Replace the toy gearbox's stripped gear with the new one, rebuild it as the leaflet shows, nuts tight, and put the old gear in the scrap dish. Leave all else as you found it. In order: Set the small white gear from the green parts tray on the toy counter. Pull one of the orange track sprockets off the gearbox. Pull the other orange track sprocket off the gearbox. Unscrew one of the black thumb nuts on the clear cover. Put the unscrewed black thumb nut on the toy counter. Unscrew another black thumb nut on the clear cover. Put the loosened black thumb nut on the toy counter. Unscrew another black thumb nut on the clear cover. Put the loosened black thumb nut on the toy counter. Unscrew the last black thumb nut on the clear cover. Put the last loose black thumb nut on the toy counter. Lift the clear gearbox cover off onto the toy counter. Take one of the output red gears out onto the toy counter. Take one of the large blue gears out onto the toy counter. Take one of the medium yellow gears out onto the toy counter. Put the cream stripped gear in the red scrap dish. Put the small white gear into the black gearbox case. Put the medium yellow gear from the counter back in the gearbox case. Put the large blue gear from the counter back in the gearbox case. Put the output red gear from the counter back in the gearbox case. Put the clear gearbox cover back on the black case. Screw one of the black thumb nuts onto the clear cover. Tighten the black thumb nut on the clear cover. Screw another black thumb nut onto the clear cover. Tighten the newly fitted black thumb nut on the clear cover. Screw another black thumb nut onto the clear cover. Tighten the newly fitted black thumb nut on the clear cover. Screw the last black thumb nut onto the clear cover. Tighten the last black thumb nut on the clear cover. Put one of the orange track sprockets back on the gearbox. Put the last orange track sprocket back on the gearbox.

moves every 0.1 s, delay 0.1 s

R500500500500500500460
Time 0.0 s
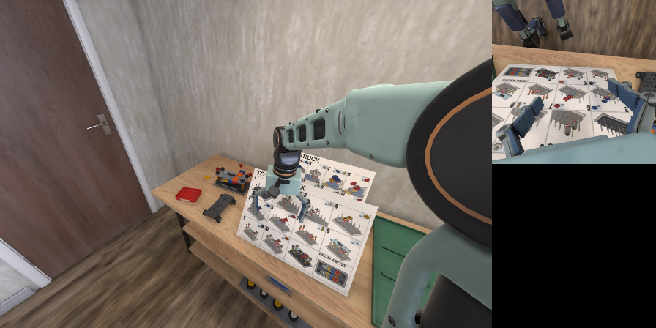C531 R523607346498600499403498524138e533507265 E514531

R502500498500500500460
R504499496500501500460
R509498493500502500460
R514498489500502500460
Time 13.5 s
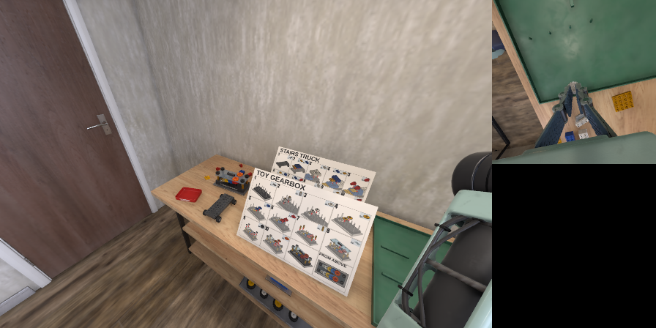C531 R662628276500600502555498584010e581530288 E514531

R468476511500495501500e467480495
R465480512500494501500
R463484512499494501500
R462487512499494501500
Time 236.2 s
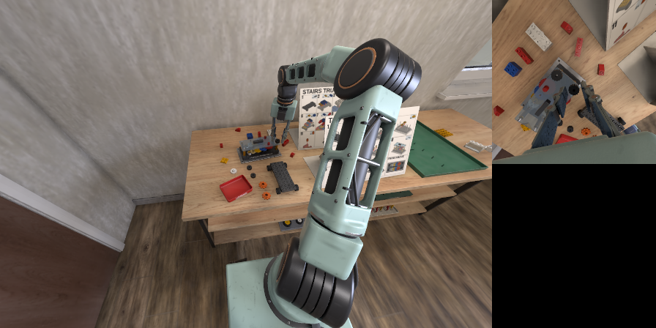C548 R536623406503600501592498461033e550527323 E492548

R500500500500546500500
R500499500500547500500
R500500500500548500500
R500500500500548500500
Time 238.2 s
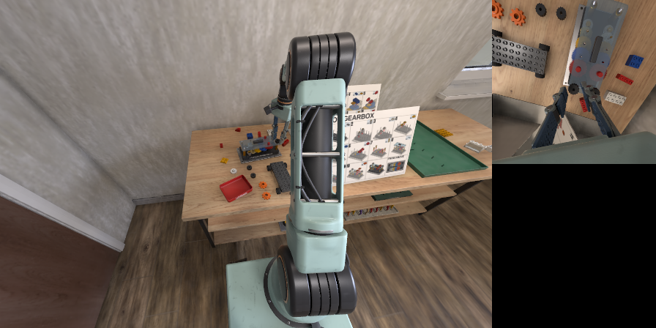C548 R534622406497600501439498579033e525523324 E492548

R500501500500548500500
R500500500500548500500
R500500500500548500500
R500500500500548500500
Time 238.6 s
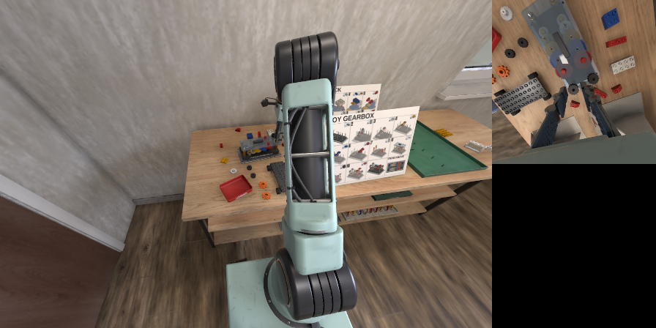C548 R534622407498600502508498600033e520524325 E492548

R500500500500547500500
R500500500500548500500
R500501499500547500500
R500501500500548500500
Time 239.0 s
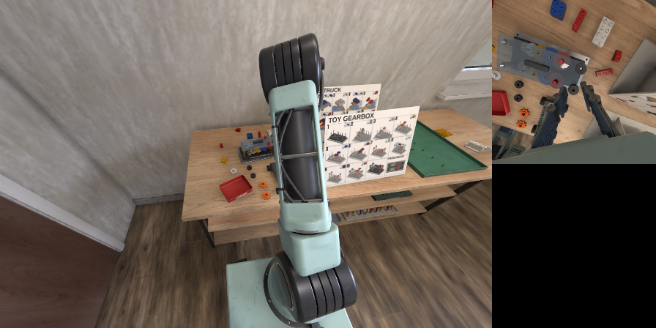C548 R535622407500600503573498569033e514525325 E492548

R500500500499548500500
R500500500499545500500
R500500500500538500500
R500500500500532500500
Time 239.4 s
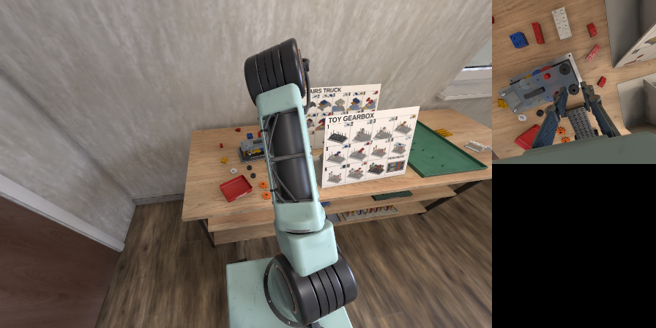C548 R536623407501600502600499506033e509527326 E492548

R500500500500523500500
R500500501500514499500
R500500500500507499500
hold
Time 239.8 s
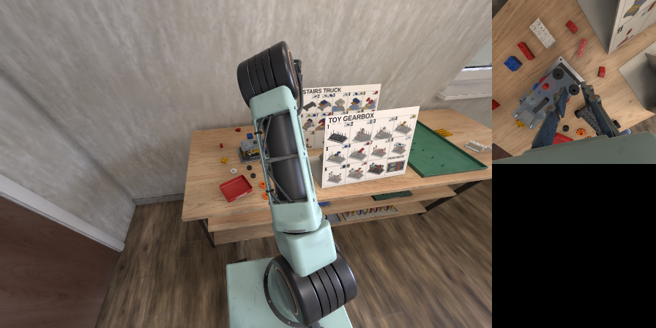C548 R536623407502600501597498475033e506529327 E492548

hold
hold
R500500500500500500477
hold
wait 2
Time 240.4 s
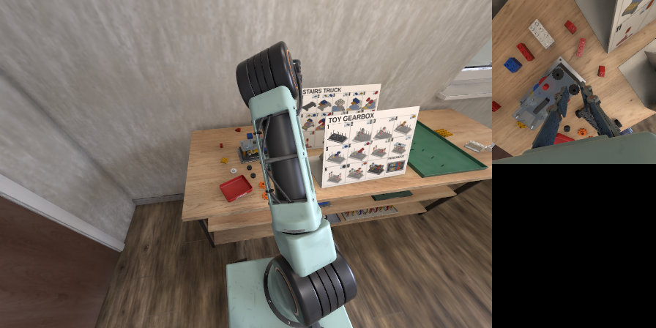C548 R536623407503600501597498474024e506529327 E492548

hold
hold
hold
hold
R500500500500495500500
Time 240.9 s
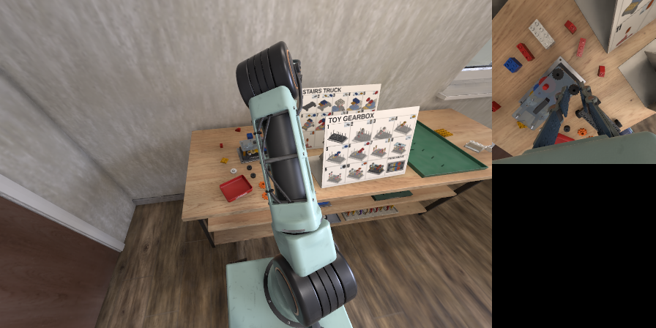C548 R536623407503600501597498474024e506529327 E492548

R500500500500489500500
R500500500500480501500
R500500500500472500500
R500500500500463500500
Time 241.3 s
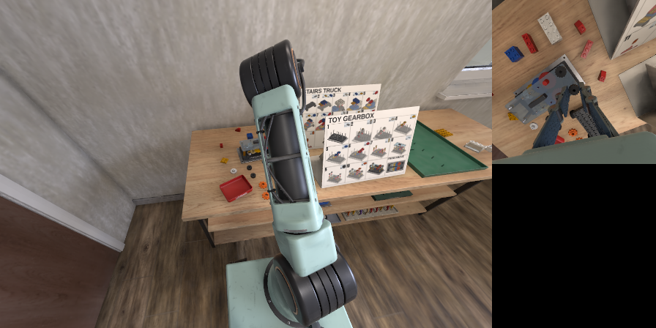C548 R536623407502600502600498497024e507528326 E492548

R500500500500457501500
R500500500500454500500
R500500500500453500500
R501500500500452500500
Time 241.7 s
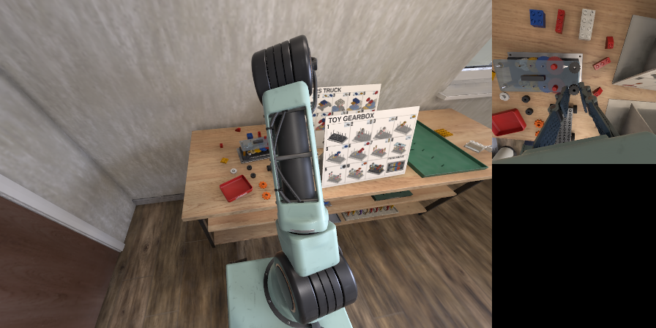C548 R535623407501600503580498560024e512526326 E492548

R501500500500453500500
R501500500500453500500
R501500501500452500500
R501500501500452500500
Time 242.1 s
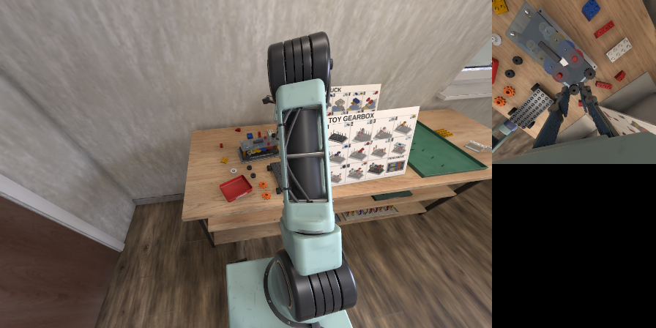C548 R534623406499600502520498598024e517524325 E492548

R501500501500451500500
R501500501500453500500
R501500501500453500500
R501500502500452500500
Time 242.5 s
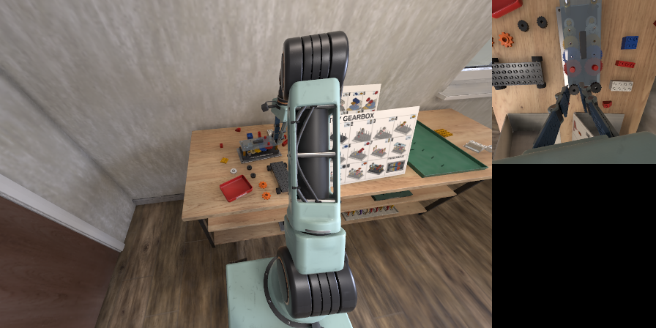C548 R534623406498600501449498586024e522523324 E492548

R501500502500452500500
R501500502500452500500
R501500502500452500500
R500500502500452500500
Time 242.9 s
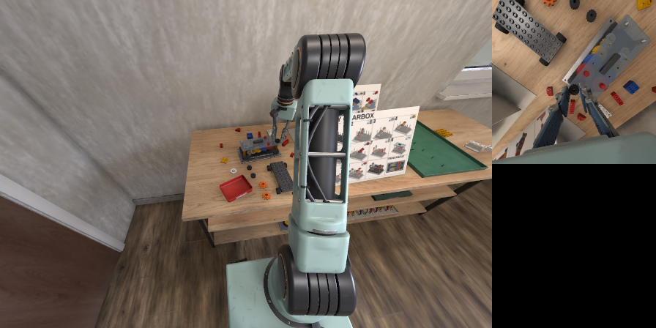C548 R534622405497600499404498529024e528523324 E492548

R500500502501453500500
R500500502501452500500
R500500502501451500500
R500500502500452500500
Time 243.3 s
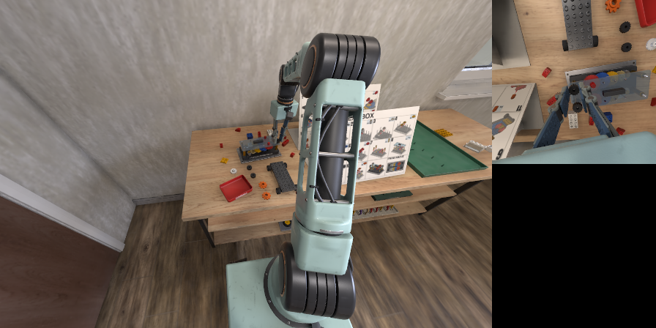C548 R535622404499600497410498457024e532523324 E492548

R500500502500453500500
R499500501501452500500
R499500501501452501500
R499500501500452501500
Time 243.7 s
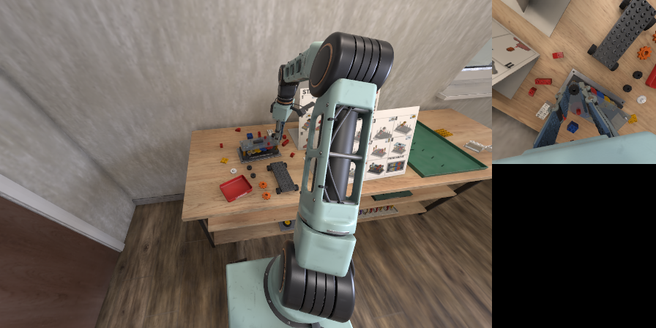C548 R536622405501600497461498408024e537524324 E492548

R500500501500451500500
R500500501500452500500
R500500500500452501500e516503499
R500499500500452501500
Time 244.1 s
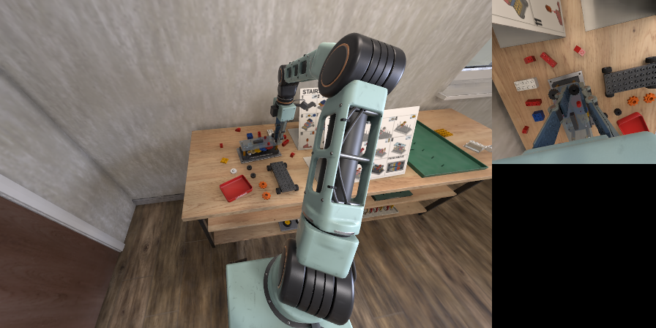C548 R537622405503600499534498406024e542524323 E492548

R500499500500452500500
R500499500500453500500
R500499500500455500500
R500499500500460500500
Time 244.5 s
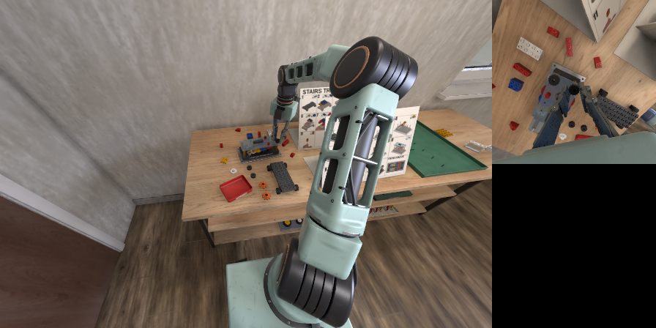C548 R536622406503600501587498451024e548526323 E492548

R500499500500468500500
R500501500500478500500
R500501500500486500500
R500501500500493500500
